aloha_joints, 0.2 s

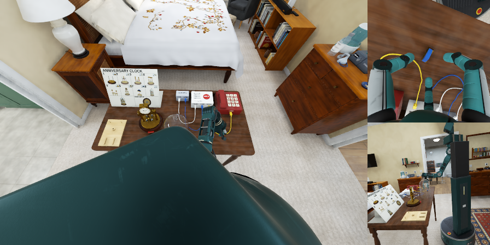R joints -51 24 73 -40 -97 -93, 403 292 68, 0 0 -100, -76 66 0, 71, tips 0 -44 153, 38 22 152, -38 22 153. Torso joints 746. Base. Head 64 60. Camera 59 60 844, 22 45 -87, 90 -44 0
[-0.896, 0.412, 1.280, -0.701, -1.689, -1.618, 0.48, 0.000, -0.044, 0.153, 0.038, 0.022, 0.152, -0.038, 0.022, 0.153, 0.746, 0.000, 0.000, 0.000, 1.118, 1.048]

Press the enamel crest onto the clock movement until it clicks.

[-0.902, 0.428, 1.146, -0.698, -1.606, -1.543, 0.42, 0.000, -0.039, 0.153, 0.034, 0.020, 0.152, -0.034, 0.019, 0.153, 0.746, 0.000, 0.000, 0.000, 1.118, 1.048]
